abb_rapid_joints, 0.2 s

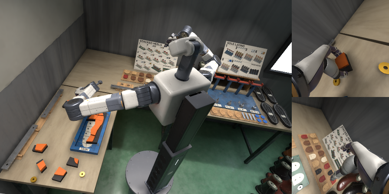R joints 72 62 -43 112 -112 95 -141, 538 -317 377, 0 0 -100, 100 0 0, 96, tips 15 -12 123, 21 106 124, 4 106 125, -13 107 122, -28 104 102. L joints 48 66 -75 101 23 -60 86, 558 410 44, 9 5 -99, -87 -49 -10, 60, tips 16 -9 124, 24 -85 125, 6 -83 125, -10 -41 57, -22 -41 51. Torso joints 758. Camera -471 631 1066, 57 -46 -68, -50 -85 16
T_ROB_R: MoveAbsJ [72.4,62.1,-42.9,112.1,-112.3,94.7,-141.0], vmax, fine, tool0;
T_ROB_R: g_MoveTo 96.0;
T_ROB_R: Set_thumb [15.0,-12.0,123.1];
T_ROB_R: Set_index [21.1,105.6,124.2];
T_ROB_R: Set_middle [4.0,106.2,125.3];
T_ROB_R: Set_ring [-12.5,106.7,121.6];
T_ROB_R: Set_little [-28.1,104.4,102.2];
T_ROB_L: MoveAbsJ [48.5,65.7,-74.7,101.2,23.1,-60.3,86.0], vmax, fine, tool0;
T_ROB_L: g_MoveTo 60.5;
T_ROB_L: Set_thumb [15.7,-8.8,124.5];
T_ROB_L: Set_index [23.6,-85.2,125.5];
T_ROB_L: Set_middle [6.4,-83.4,125.1];
T_ROB_L: Set_ring [-10.3,-41.4,56.5];
T_ROB_L: Set_little [-21.7,-41.4,51.2];
Set_torso [758.2];

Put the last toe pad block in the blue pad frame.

T_ROB_R: MoveAbsJ [72.4,62.2,-42.9,112.2,-112.3,94.7,-140.9], vmax, fine, tool0;
T_ROB_L: MoveAbsJ [50.2,68.0,-73.3,104.5,26.0,-61.7,83.2], vmax, fine, tool0;
T_ROB_L: g_MoveTo 46.0;
T_ROB_L: Set_thumb [17.0,-27.9,122.4];
T_ROB_L: Set_index [22.7,-76.2,125.2];
T_ROB_L: Set_middle [6.3,-74.8,123.4];
T_ROB_L: Set_ring [-10.2,-43.3,55.6];
T_ROB_L: Set_little [-21.1,-40.6,51.7];
